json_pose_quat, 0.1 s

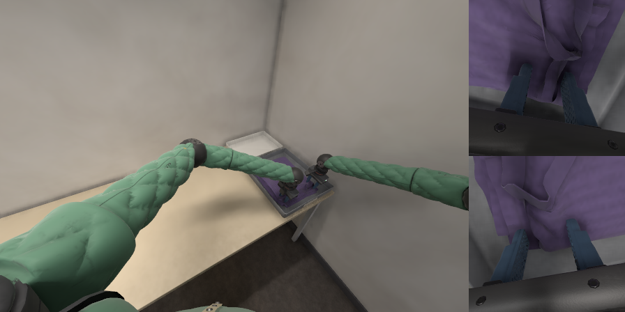R 843 -393 32, 7 4 -100, 81 59 8, 44. L 717 -208 33, 7 4 -100, -81 -58 -8, 34. Base. Camera 151 5 824, 75 10 -66, 13 -99 -1
{"right": {"position": [0.843, -0.393, 0.032], "rotation": [0.020, 0.454, 0.890, 0.035], "gripper": 0.044}, "left": {"position": [0.717, -0.208, 0.033], "rotation": [0.036, -0.888, 0.459, -0.023], "gripper": 0.034}, "base": [0.000, 0.000, 0.000]}

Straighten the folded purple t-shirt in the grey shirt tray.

{"right": {"position": [0.844, -0.393, 0.031], "rotation": [0.021, 0.454, 0.890, 0.034], "gripper": 0.036}, "left": {"position": [0.717, -0.208, 0.032]}}
